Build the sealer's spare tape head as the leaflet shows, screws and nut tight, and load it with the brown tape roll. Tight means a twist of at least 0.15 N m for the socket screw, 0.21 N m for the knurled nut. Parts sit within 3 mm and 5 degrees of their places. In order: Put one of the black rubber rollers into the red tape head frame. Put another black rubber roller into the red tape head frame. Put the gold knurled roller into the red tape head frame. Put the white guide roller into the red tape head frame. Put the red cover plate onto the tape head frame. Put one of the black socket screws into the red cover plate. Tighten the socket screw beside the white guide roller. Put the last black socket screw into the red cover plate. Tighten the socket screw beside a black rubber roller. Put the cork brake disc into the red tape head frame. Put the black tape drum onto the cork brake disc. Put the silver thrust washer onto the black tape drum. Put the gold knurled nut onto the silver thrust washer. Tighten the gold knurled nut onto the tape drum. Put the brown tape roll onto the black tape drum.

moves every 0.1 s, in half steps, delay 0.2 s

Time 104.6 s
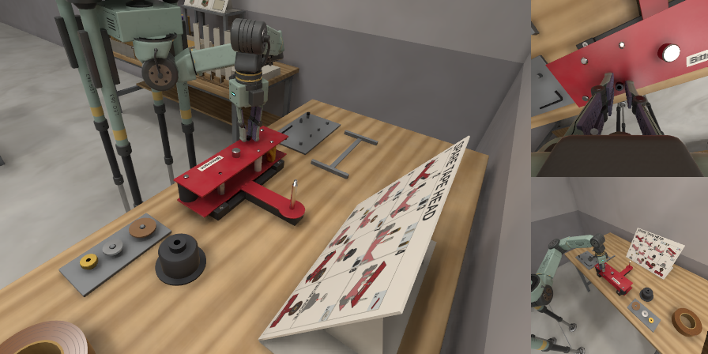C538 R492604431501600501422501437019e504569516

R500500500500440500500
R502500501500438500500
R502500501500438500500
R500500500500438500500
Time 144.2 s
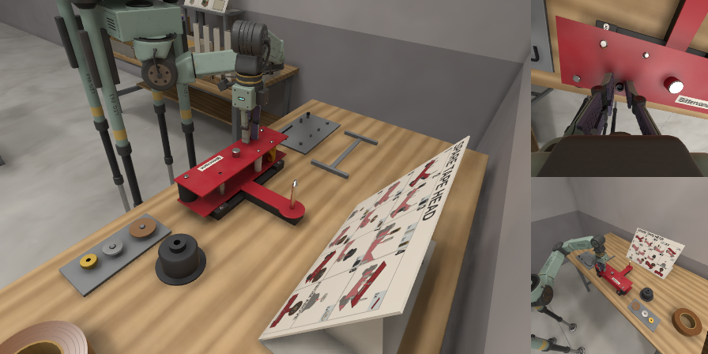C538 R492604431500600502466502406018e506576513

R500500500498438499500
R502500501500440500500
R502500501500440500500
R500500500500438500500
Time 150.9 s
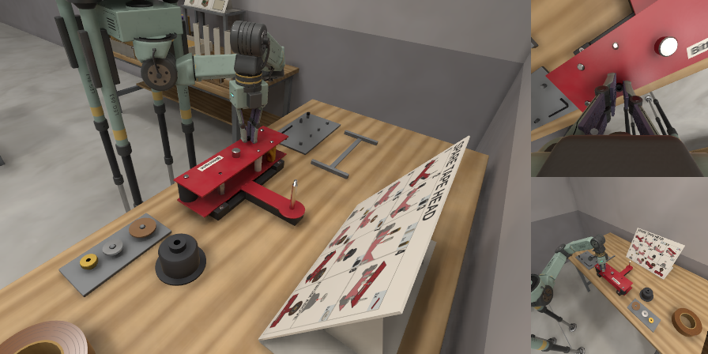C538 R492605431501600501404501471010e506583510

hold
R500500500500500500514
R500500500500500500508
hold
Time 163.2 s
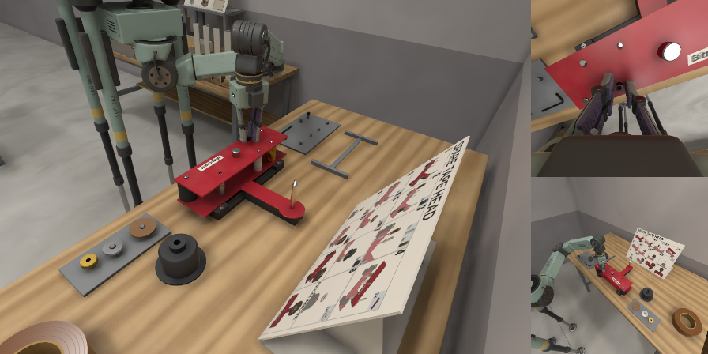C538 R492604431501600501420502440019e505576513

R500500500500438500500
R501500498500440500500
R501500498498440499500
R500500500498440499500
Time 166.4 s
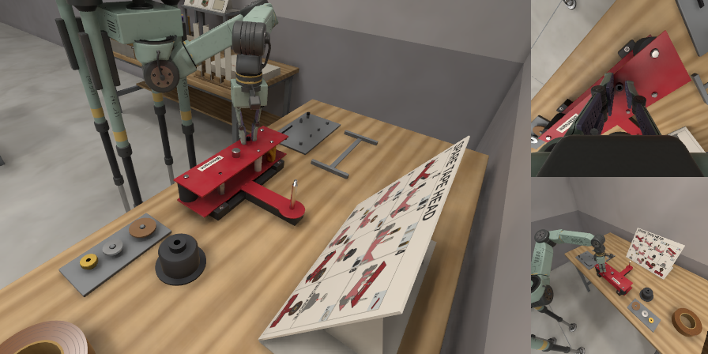C538 R492604431500600502598499522016e495548520

hold
hold
hold
hold
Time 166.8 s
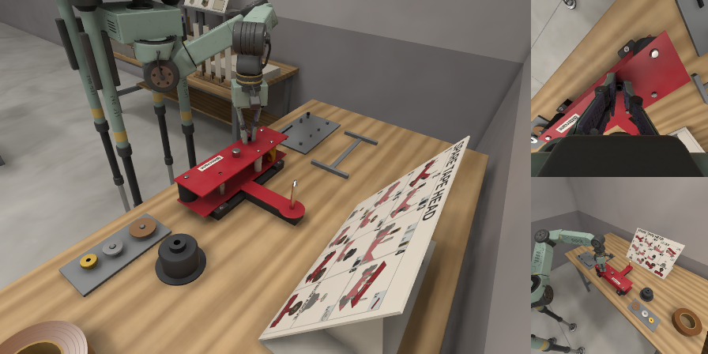C538 R492604431500600502598499522011e495548520

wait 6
R500500500
hold
hold
hold
hold
hold
R500500500500518500500
R500500500500550500500
R501500498500572500500
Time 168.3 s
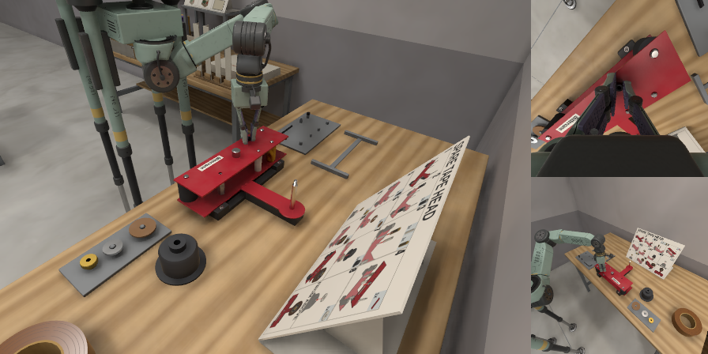C538 R492604431500600502599499517010e496549520

R501500498500580500500
R501500498499578502500
R500498500501578503500
R500498500502578501500
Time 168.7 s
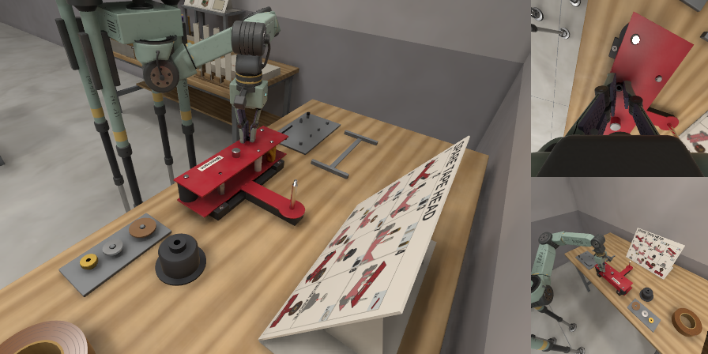C538 R492604431501600502592500461010e499556519

R500498500500578500500
R500498500499580502500
R500498500499578502500
R500498500500578500500
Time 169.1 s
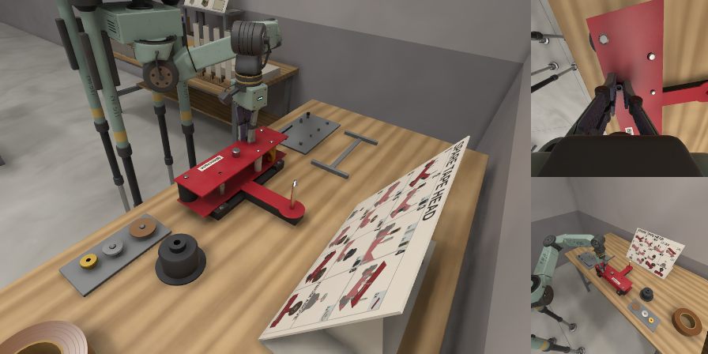C538 R492605431501600501554501416010e502563518

R500498500500580500500
R500498500502580501500
R500498500502580501500
R500498500499578502500
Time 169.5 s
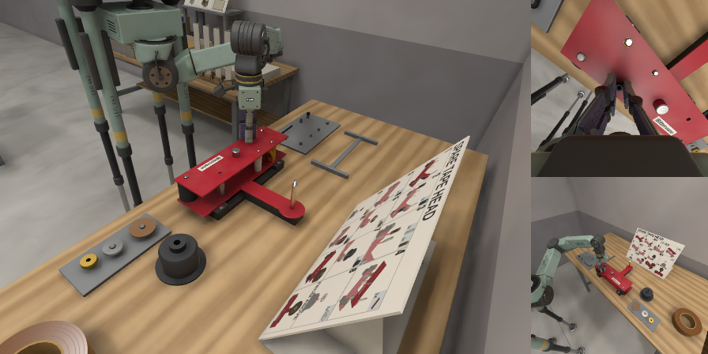C538 R492605431501600501497501400010e504569516

R499498502499578502500
R499498502502578501500
R499498502502580501500
R500498500502578501500
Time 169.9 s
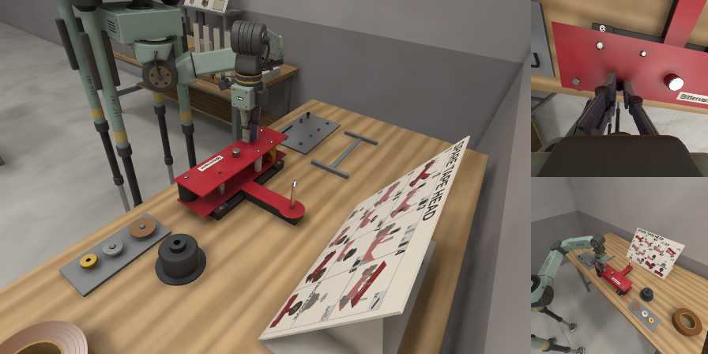C538 R492605431501600501448501415010e505574515

R500498500500578500500
R500498500499580502500
R500498500499562502500
R500498500500530500500
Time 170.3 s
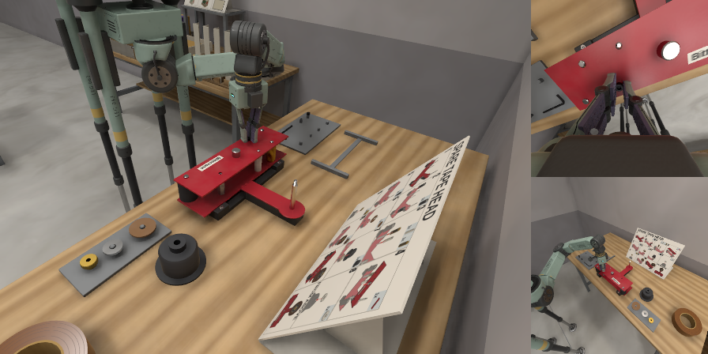C538 R492605431501600501406501465010e506580512

hold
hold
R500500500500500500514
R500500500500500500508
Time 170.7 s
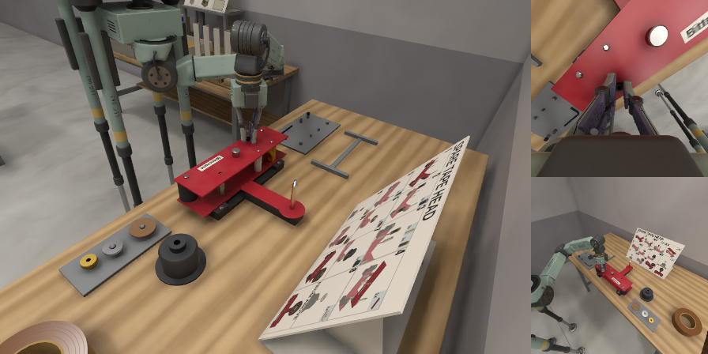C538 R492605431501600501402501478010e506581511

hold
hold
hold
hold
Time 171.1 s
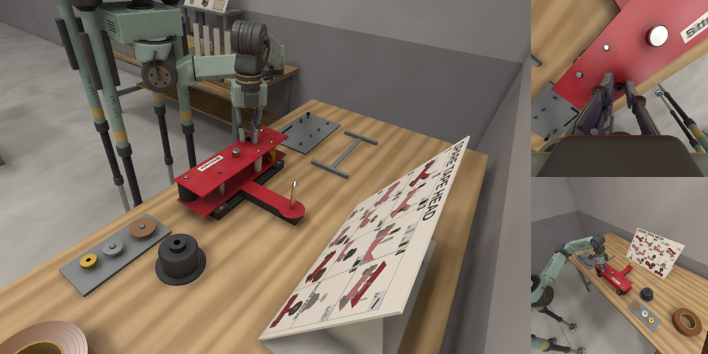C538 R492604431501600500402501478018e506581511

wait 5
R500500500
R500498500e498488506
hold
hold
hold
R500500500500496500500
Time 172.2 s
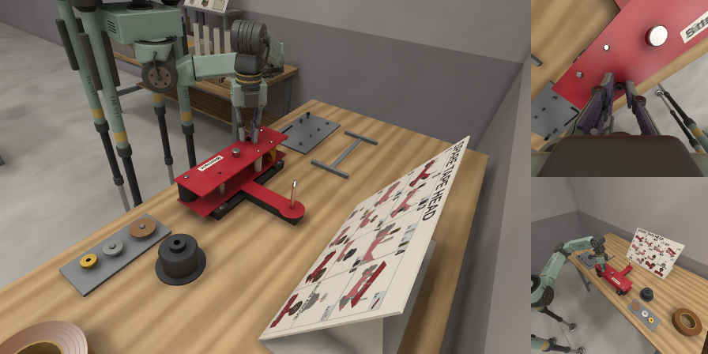C538 R492604431501600501402501478019e506579512

R500500500500474500500
R500500500500452500500
R500500500500440500500
R500500500500438500500
R500498500499438497500
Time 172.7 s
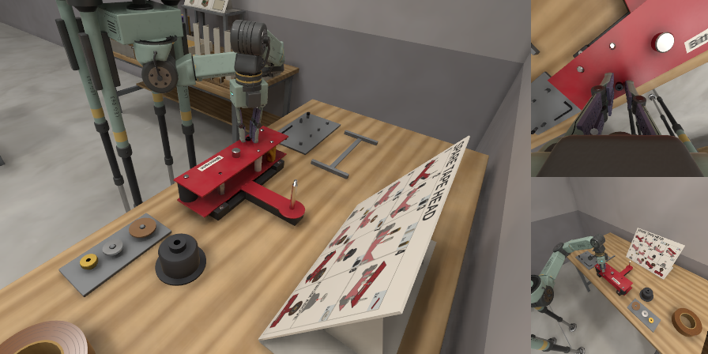C538 R492604431501600501408501460018e506578513

R502500501499440497500
R501500503500440500500
R500500500500438500500
R500498500500438500500
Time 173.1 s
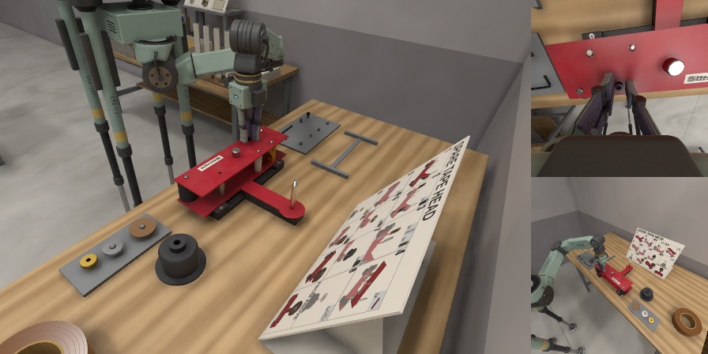C538 R492604431501600501440502420018e504573515

R500500500498438499500
R500500500498440499500
R500500500500440500500
R500500500500438500500
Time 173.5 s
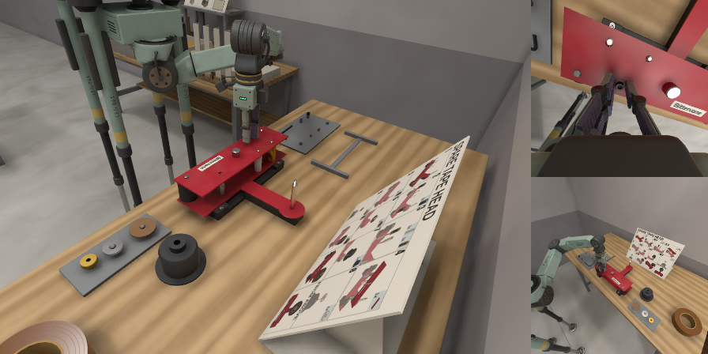C538 R492604431501600501483501401018e503568516

R502500501500440500500
R502500501500440500500
R500500500499438497500
R500500500499438497500
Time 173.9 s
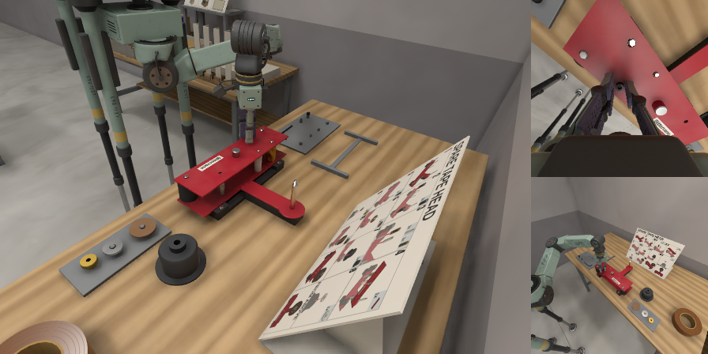C538 R492604431501600502523501403018e502565517

R500500500500440500500
R500498500500440500500
R498498499498440499500
R500500500498440499500
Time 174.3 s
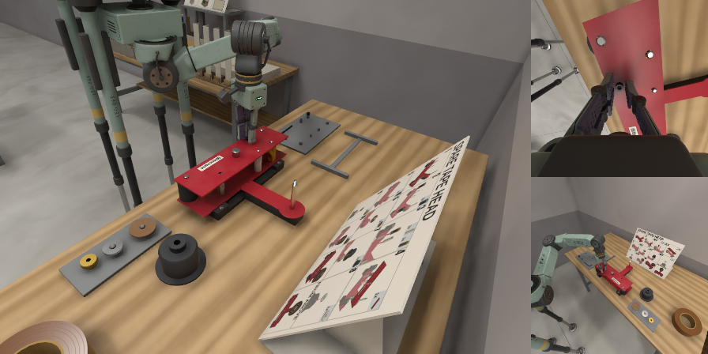C538 R492604431501600502569501428018e500558518

R500500500500440500500
R500500500500438500500
R500500500501440498500
R500500500500440500500
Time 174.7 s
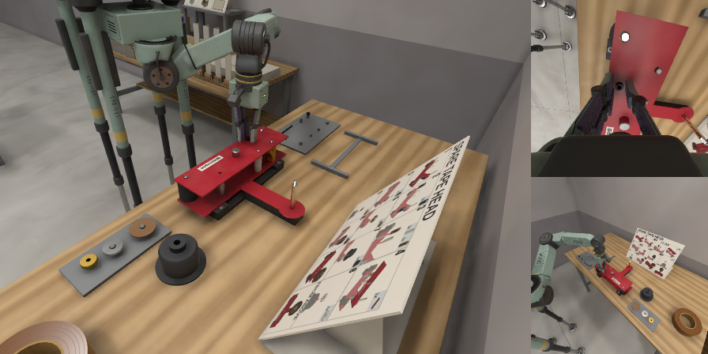C538 R492604431501600502594500466018e497553519

R500500500498440499500
R500500500498444499500
R500500500500466500500
R500500500500500500500
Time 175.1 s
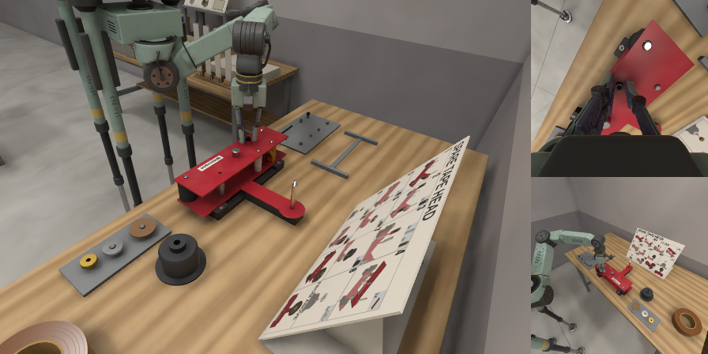C538 R492604431500600502600499506018e495549520

hold
hold
hold
hold
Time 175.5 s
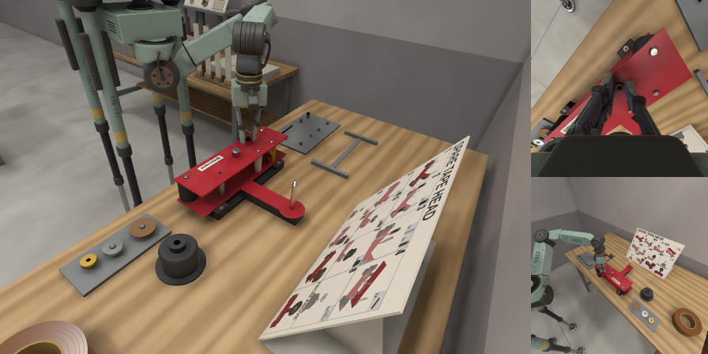C538 R492604431500600502599500516019e495547520

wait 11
Re509516499
Re523546495
Re531566490
Re531572485
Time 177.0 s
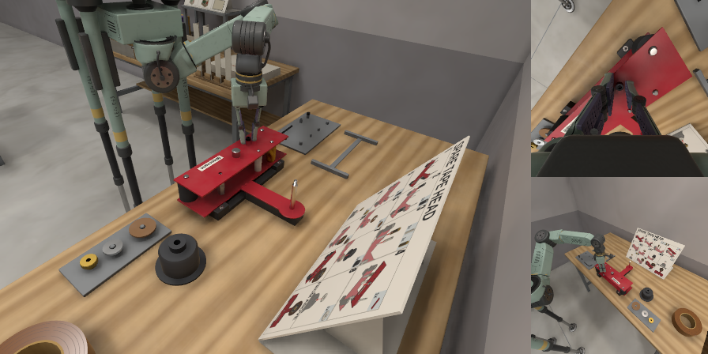C538 R492604431500600501599499516018e497552520

Re527572482
Re525572477
Re522574474
Re519572470
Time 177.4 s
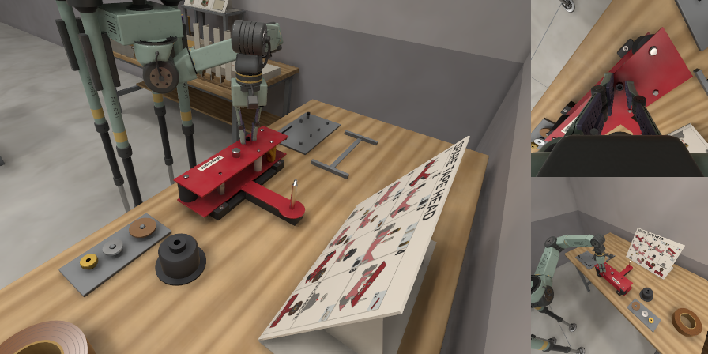C538 R492604431500600501599500516019e503568516

Re515564469
hold
hold
hold
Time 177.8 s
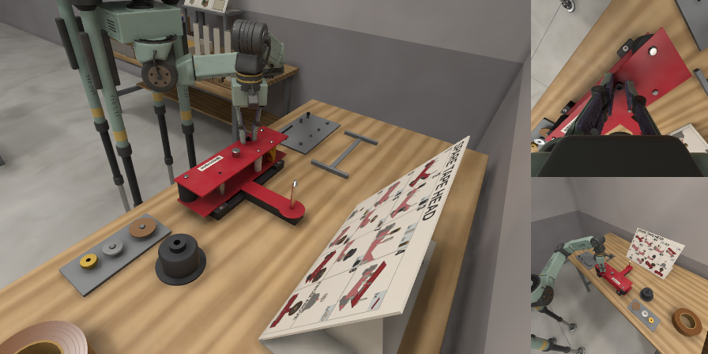C538 R492604431500600501599500516019e506580511

hold
R500500500500498500500
R500500500500482500500
R500500500500466500500
R500500500500460500500
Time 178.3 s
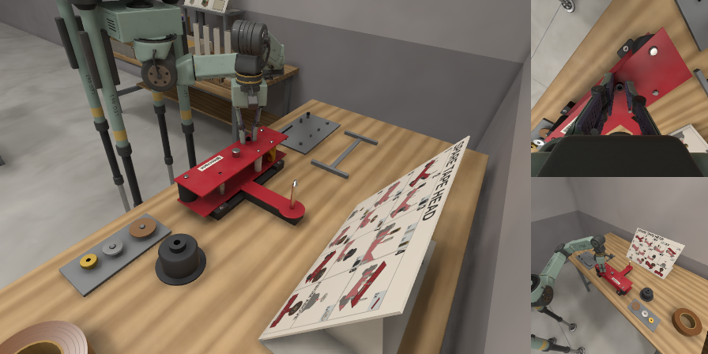C538 R492604431500600502598499518018e506580511

R500500500500474500500
hold
hold
hold
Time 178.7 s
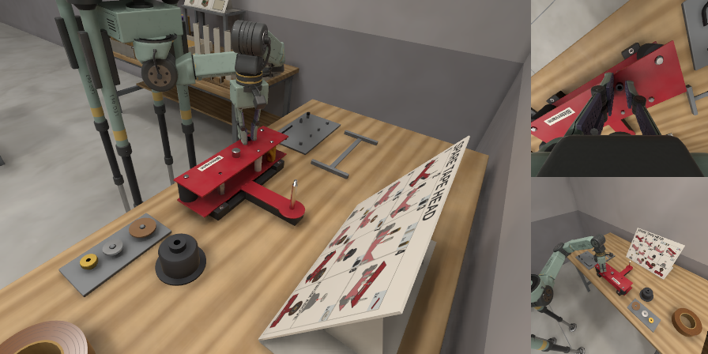C538 R492604431500600502592499539018e506578512

hold
R502500501
hold
R500500500
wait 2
R500500500500500500481
hold
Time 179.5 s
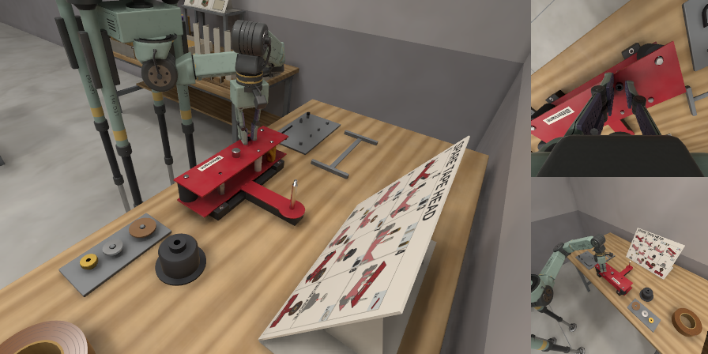C538 R492604431500600502592499540019e506578512

hold
hold
hold
hold
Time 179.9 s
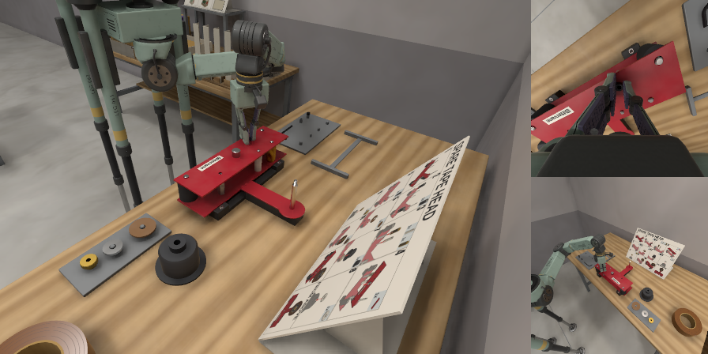C538 R492604431500600502592499540011e506578512

hold
hold
hold
hold
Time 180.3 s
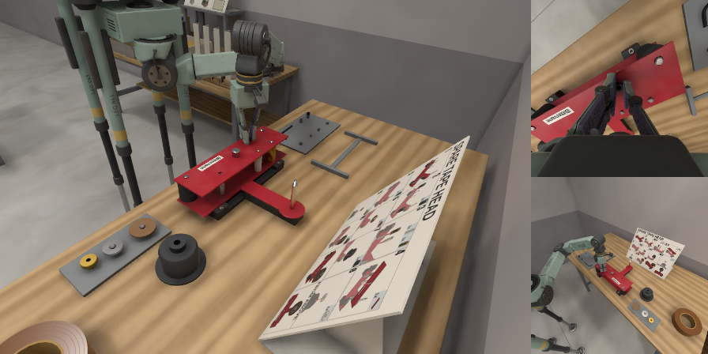C538 R492604431500600502592499540010e506578512

hold
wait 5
R500498500
hold
hold
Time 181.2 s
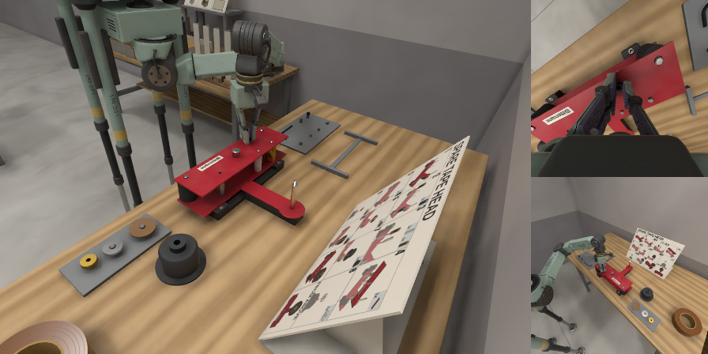C538 R492604431500600502592499540010e506578512

hold
R500498500500518500500
R500500500500550500500
R500500500500572500500
R500500500500578500500
R500500500499580502500
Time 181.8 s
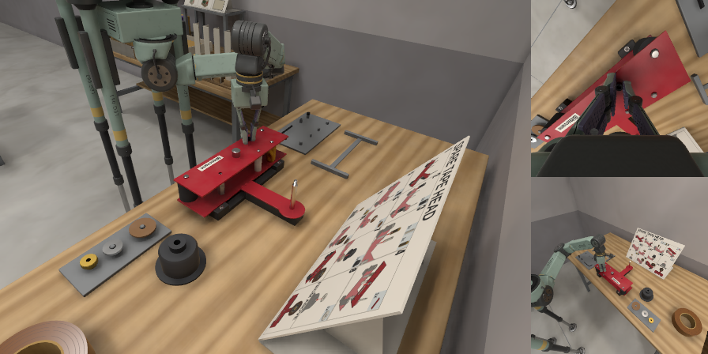C538 R492604431501600502600499509010e506580511

R500500500501578503500
R500500500502578501500
R500498500500578500500
R500500500499580502500
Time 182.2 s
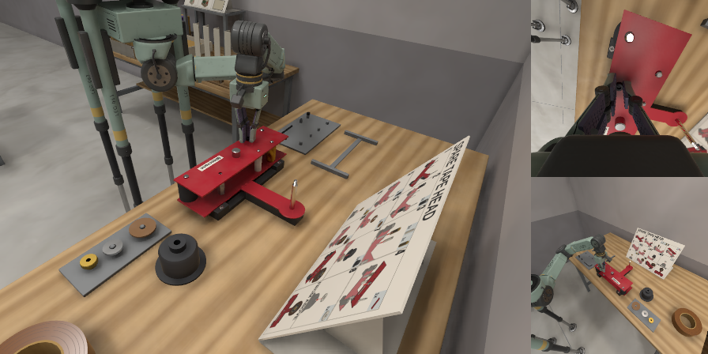C538 R492604431501600502591500458010e506583510

R500500500501580503500
R500498500502578501500
R500498500500578500500
R500498500500580500500
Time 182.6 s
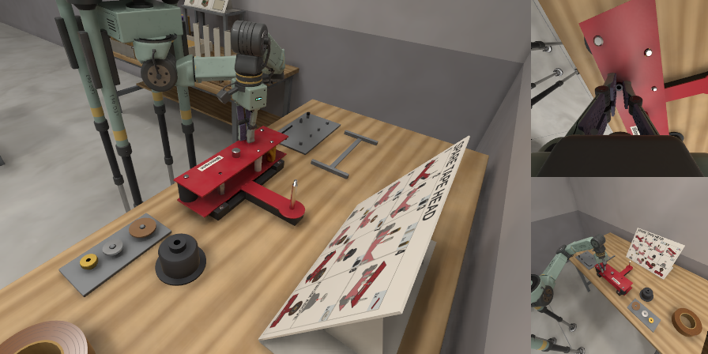C538 R492604431501600501551501414010e507584509

R500498500502580501500
R500498500502580501500
R500498500501578503500
R500498500499578502500
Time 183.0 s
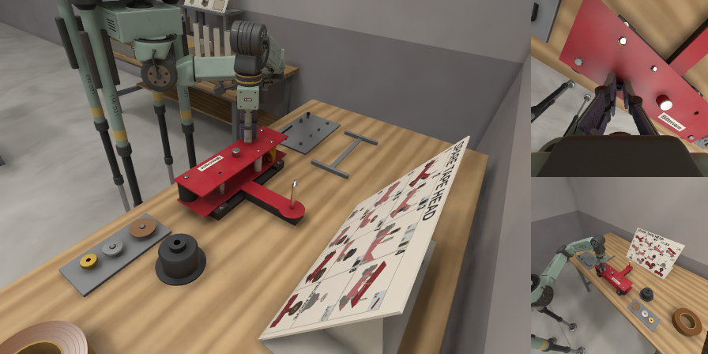C538 R492605431501600501493501400010e507583509

R500498500500578500500
R500498500500578500500
R500498500500578500500
R500498500502578501500
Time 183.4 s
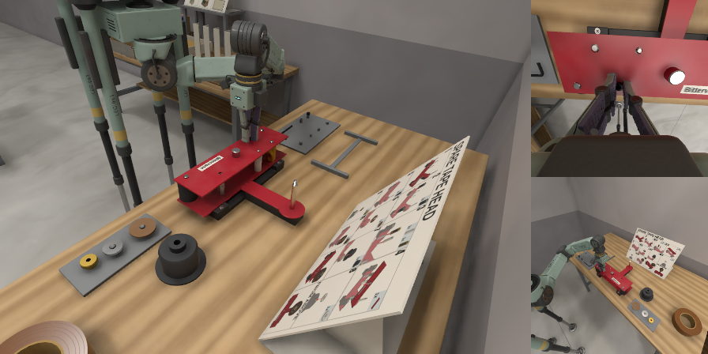C538 R492605431501600501438501421010e507584509

R500498500502562501500
R500498500500532500500
hold
hold
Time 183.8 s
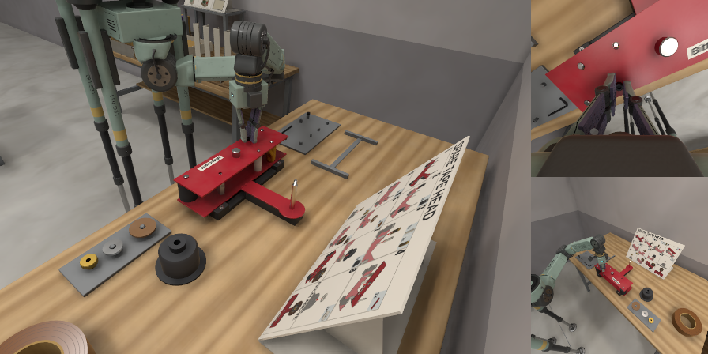C538 R492605431501600501409501460010e507584510

R500498500500498500514e498490506
R500498500500498500508
R500498500500500500500
hold
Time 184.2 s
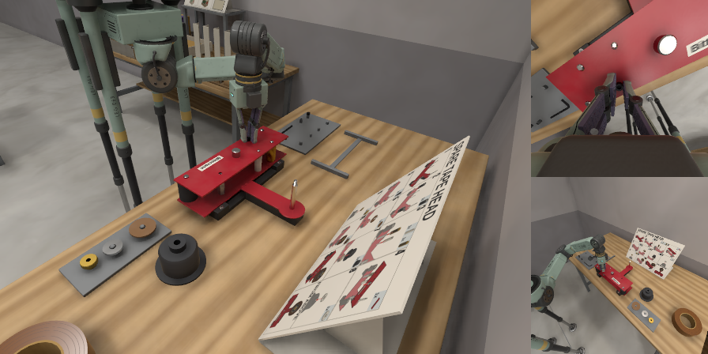C538 R492604431501600501408501460018e506583510

hold
hold
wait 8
R500500500500500500482
hold
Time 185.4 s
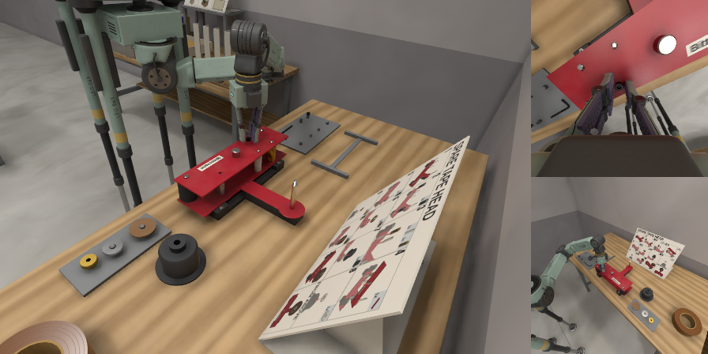C538 R492604431501600501408501461018e506583510

hold
hold
hold
hold
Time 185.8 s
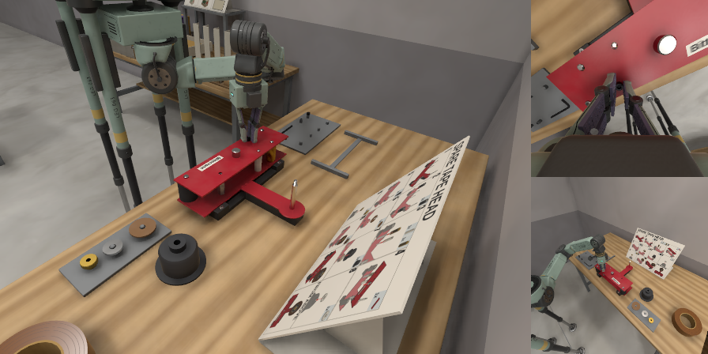C538 R492604431501600501408501460011e506583510

hold
hold
hold
hold
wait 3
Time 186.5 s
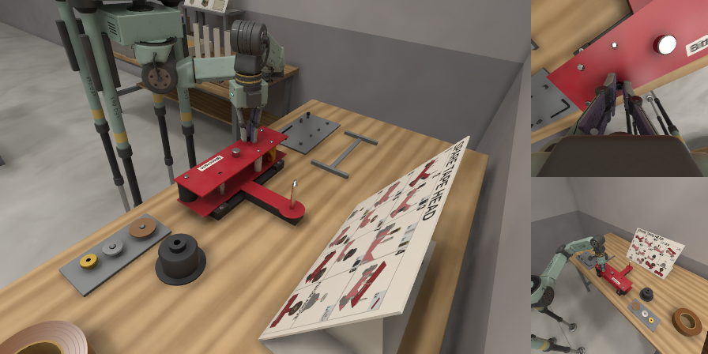C538 R492604431501600501408501461010e506582510

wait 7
R500500500500500500514
R500500500500500500508
hold
hold
hold
hold
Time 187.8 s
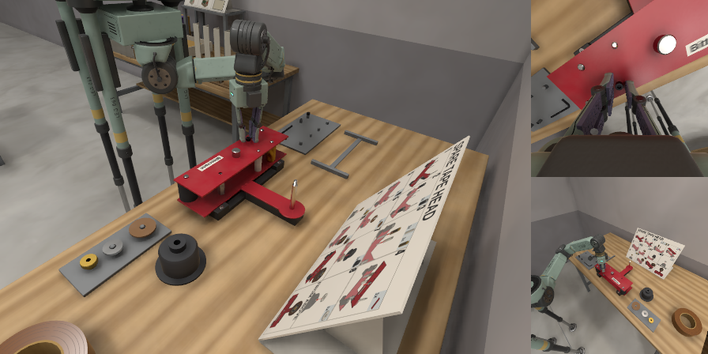C538 R492604431501600501408501460018e506582510

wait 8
R500500500500486500500
R500500500500462500500
R500500500500444500500
R500500500500440500500
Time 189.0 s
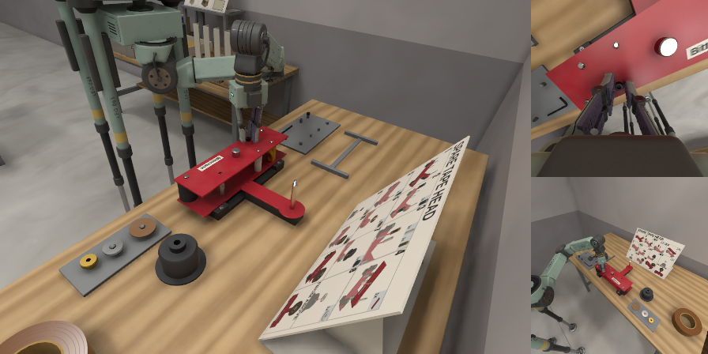C538 R492604431501600501414501449018e506581511

R500500500498438499500
R500500500498438499500
R500500500500440500500
R500500500500440500500
